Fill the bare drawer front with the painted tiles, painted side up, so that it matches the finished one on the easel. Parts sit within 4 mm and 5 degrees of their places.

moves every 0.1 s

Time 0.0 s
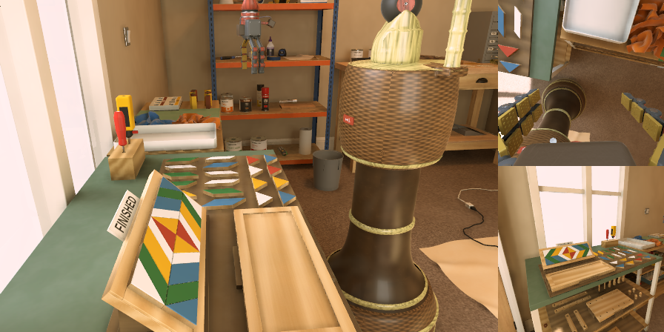C521 R498544606498600504463496593132e572400594

R501498500
B501503500
B504510500
R502499498 B508520500
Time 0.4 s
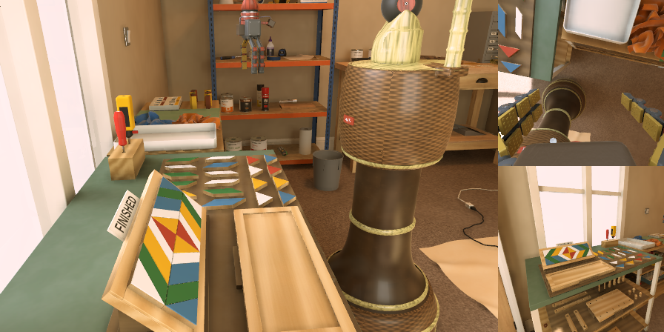C521 R498544604498600504463496593132e572400593

B511530500
B515540500
B518549500
B521556500
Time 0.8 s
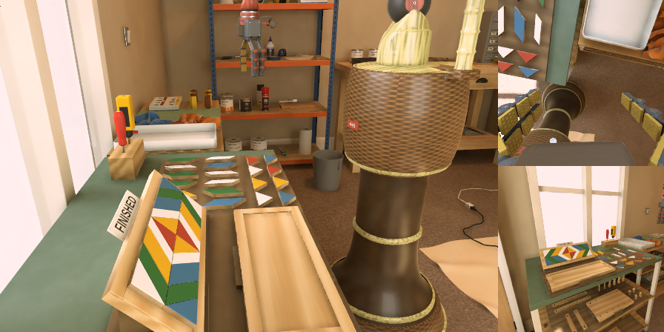C521 R498544585499600504463496593132e572400576

B523562500
B525566500
B526568500
B526569500
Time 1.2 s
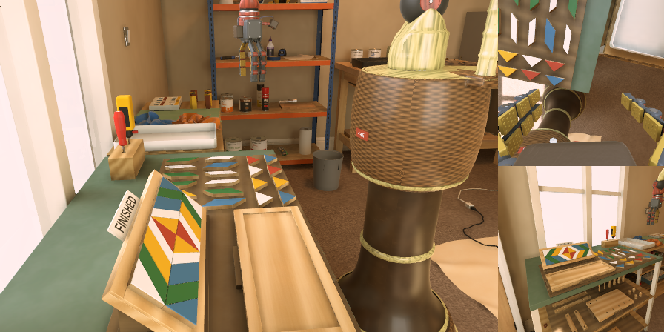C521 R498544557498600504463496593132e572400549

B525568500
B523564500
B522559500
B520553500
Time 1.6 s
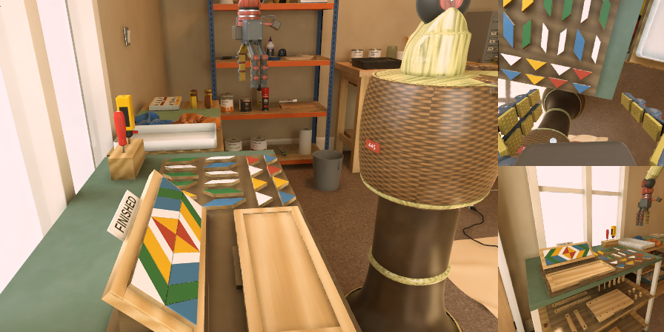C521 R498544530498600504463495593132e572400522

B517545500
B513536500
B510527500
B506516500
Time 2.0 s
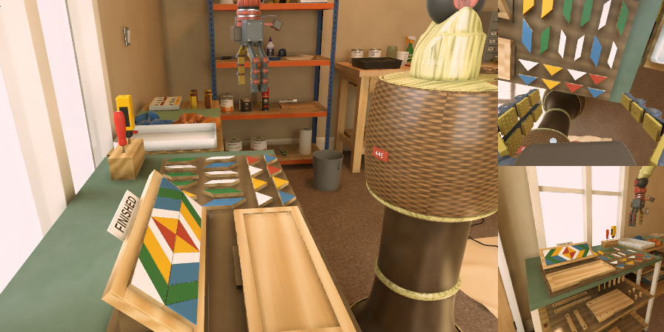C521 R498544515498600504463495593132e572400505

hold
hold
hold
hold
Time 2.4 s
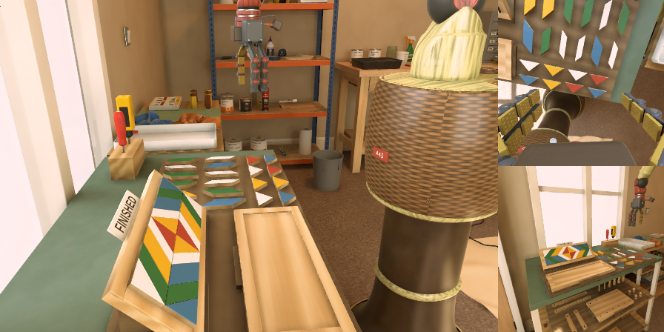C521 R498544515498600504463496593132e572400504

hold
R504498493
R508498487500499501460
R514500477500495501460
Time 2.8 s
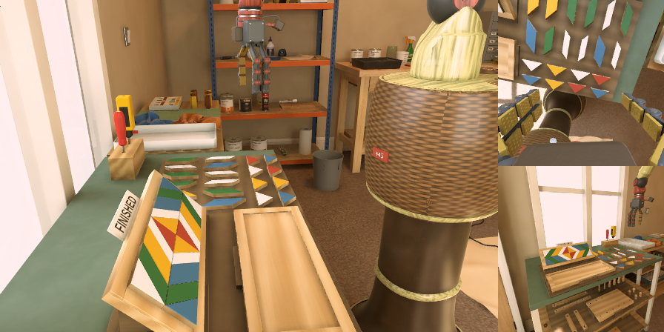C521 R500544512498600504462495593132e573400503

R518504467500489500460
R522510455500481500500
R524515447499476500500
R525520447499473500460
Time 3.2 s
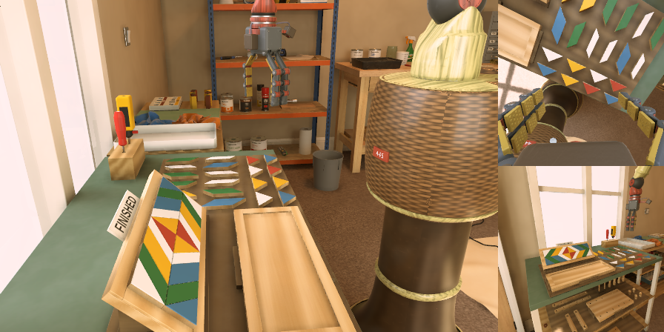C521 R507549493497600504439495579121e576399495

R524524452499472500460
R522531457499472500460
R521538461499473500460
R519544465499473500460
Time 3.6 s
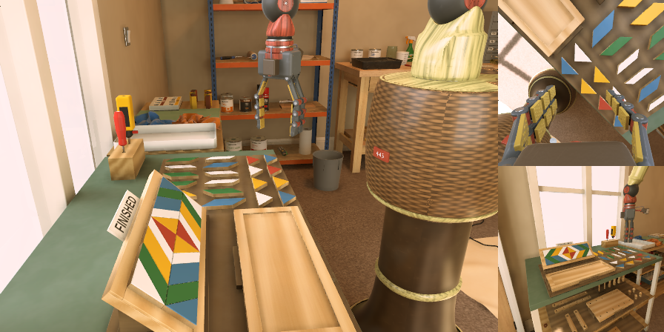C521 R515563474496600503414495550085e572404486

R517547469499472500460
R514551476499472500463
R510554483499472500500
R506550490498472500500
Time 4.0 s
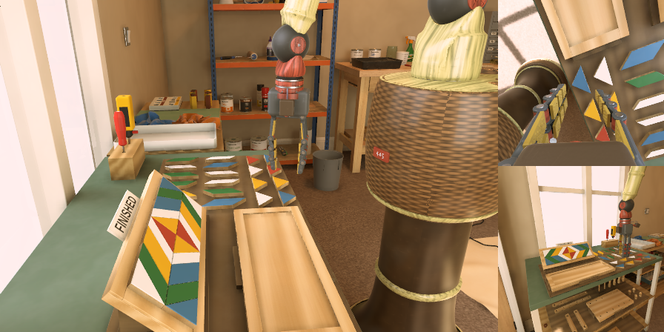C521 R520584463496600502401496513048e561417476

R503542496498474500500
R501528500499480500500
R501517501499487501500
R501507501499493501500
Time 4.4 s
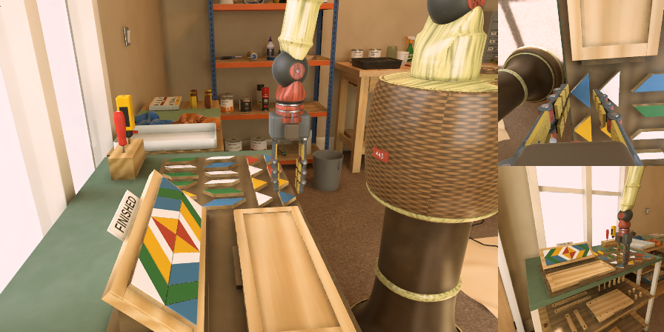C521 R521595461496600499401496488043e554427473

hold
hold
hold
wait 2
R501498501
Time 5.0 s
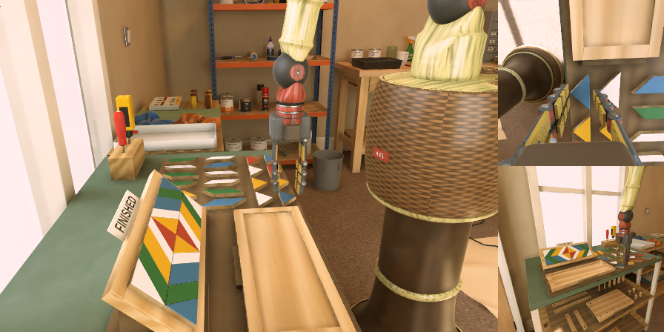C521 R520595461496600499401496487043e553428473

R501497502
hold
R501498501
hold
hold
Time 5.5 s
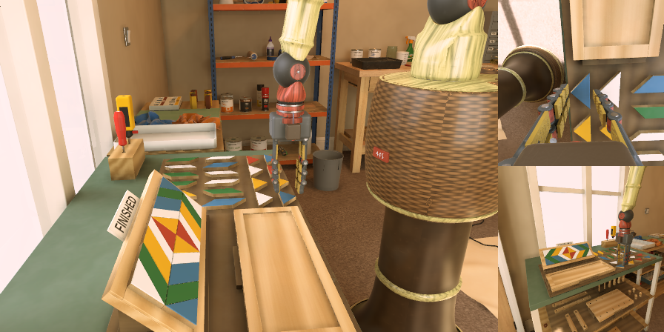C521 R521595461496600499401496487043e554427473

R500504502
R501509502
R501510502
R501508502
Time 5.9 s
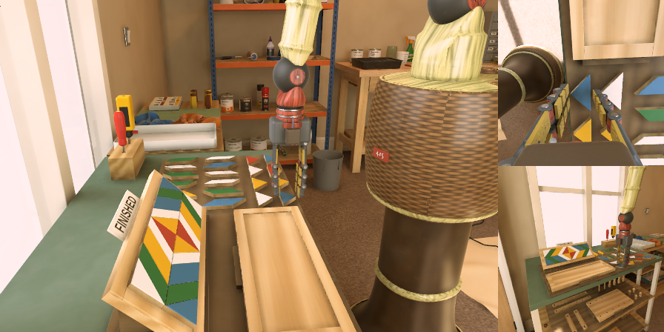C521 R520598462496600499401496487043e552430473

R501505502
R502503501
hold
hold
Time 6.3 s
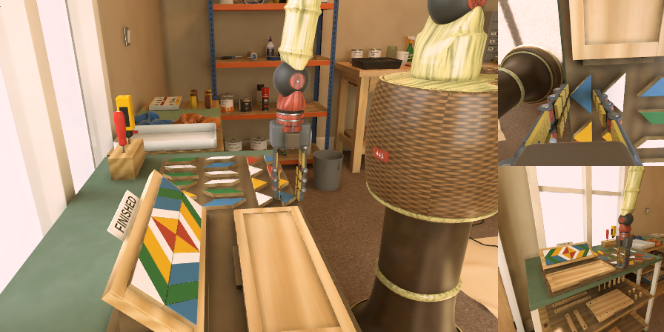C521 R521600462496600499401496487043e551431472

hold
R501498501500500500486
hold
hold
R500499501
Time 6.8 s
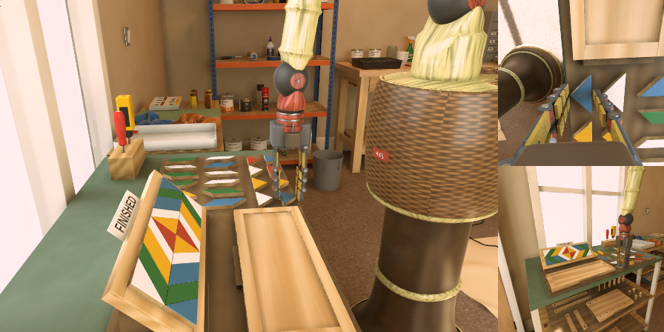C521 R521600462496600499401496487043e551431472

hold
hold
hold
hold
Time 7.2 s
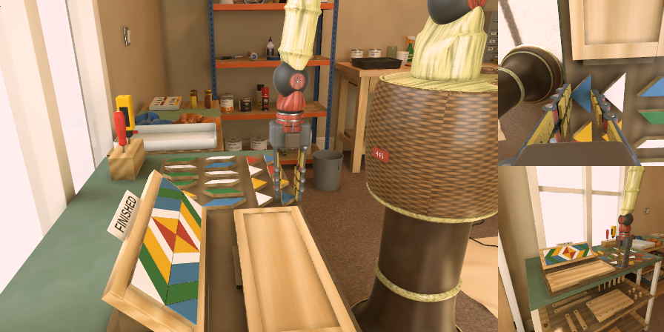C521 R521600462496600499401496487035e551431472

R501498501500501500494
hold
R501499501500500500500
hold
hold
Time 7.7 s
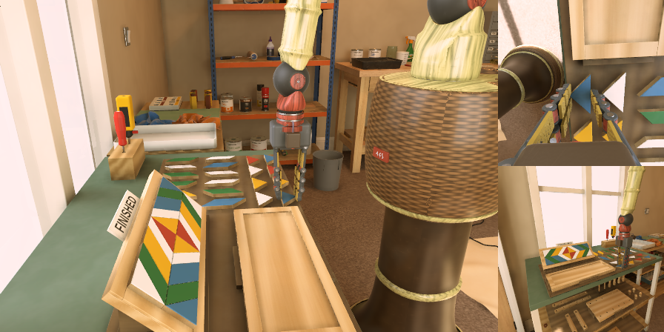C521 R521600462496600499401496488034e551431472

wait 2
R500493500
R500487498
R500477489500502500500
R503473478500505500500
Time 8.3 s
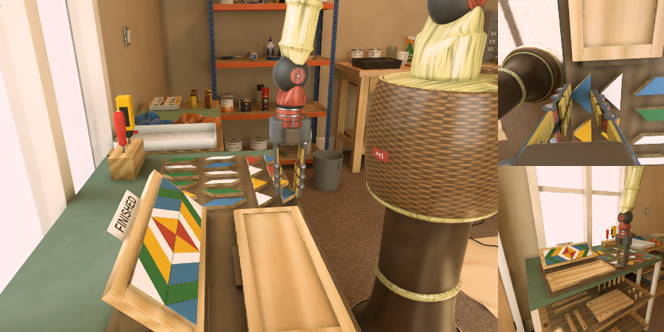C521 R521596460496600499401496488034e553428472

R503477463500508500500
R504487453500509500500
R503493446500510500500
R502495444499511500500
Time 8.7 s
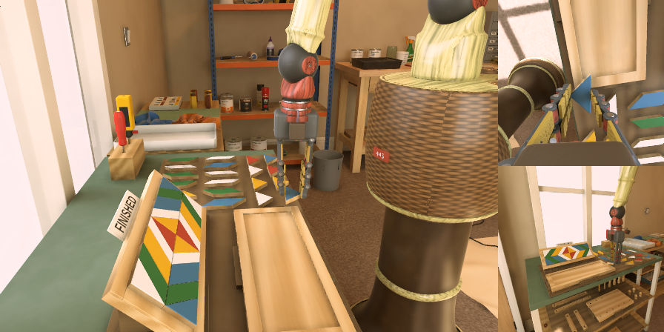C521 R522589443495600501400495501034e560424462

R503498445499511499500
R503500446499511499500
R503500445499511500500
R503500444498511500500
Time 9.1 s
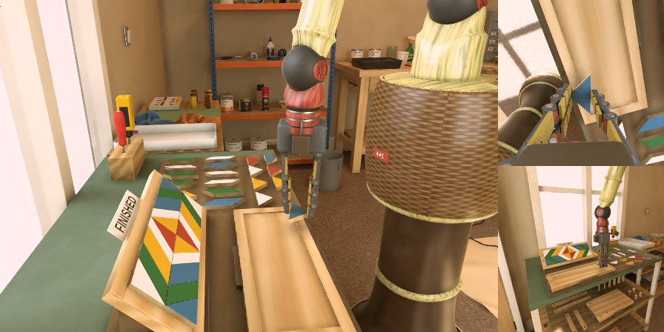C521 R523589421496600502401495516034e563427449

R503500444498511500500
R501500445499511500500
R501501446499511500500
R501500445499511500500
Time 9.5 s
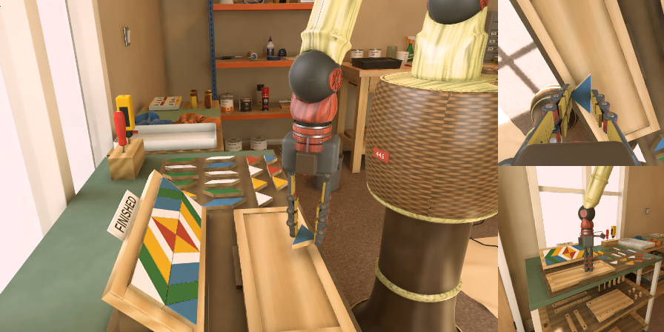C521 R523590399496600502405495531034e566433437

R502499447499511500500
R501497448499511500500
R501497449499511500500
R500497449499511500500
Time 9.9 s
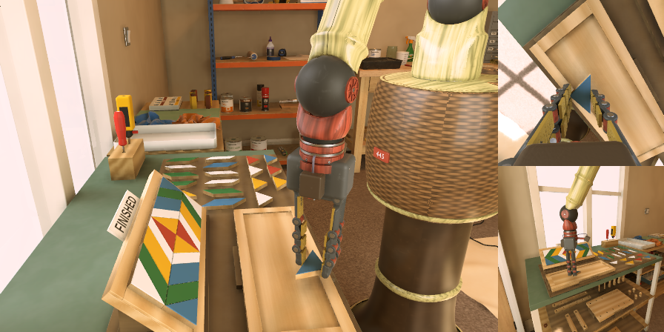C521 R524590378496600503411495545034e569439426

R501499453499511500500
R502502461499510500500
R503505474498508501500
R502505485498505501500
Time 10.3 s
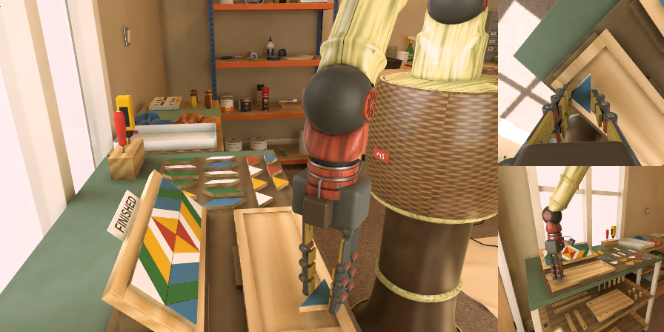C521 R525591362496600503418495557034e571446419

R501502495
hold
R500498501500500500500
hold
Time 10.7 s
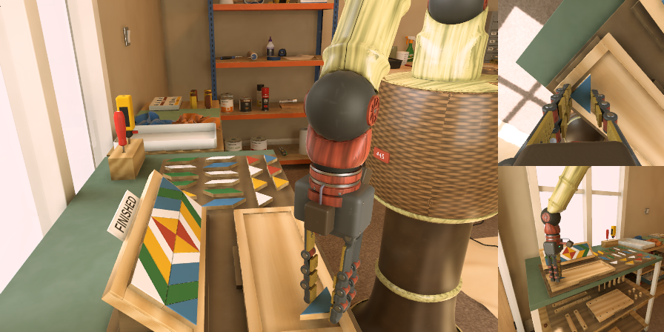C521 R525592360496600502419495559034e571448418

hold
R501499501
R502500500
R502502499
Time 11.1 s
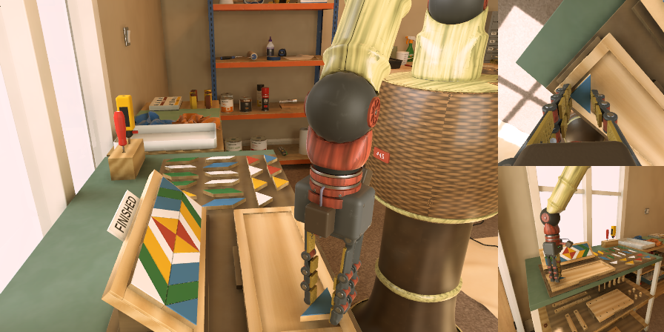C521 R525593360496600503419495559034e571448417

R501503500
R501504501
R501504502
R501504501
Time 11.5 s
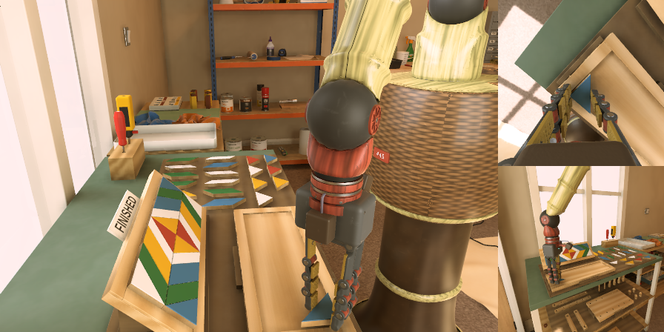C521 R525595359496600503419495559034e571450417

R501503500
R502501500
R503499499
R503498499
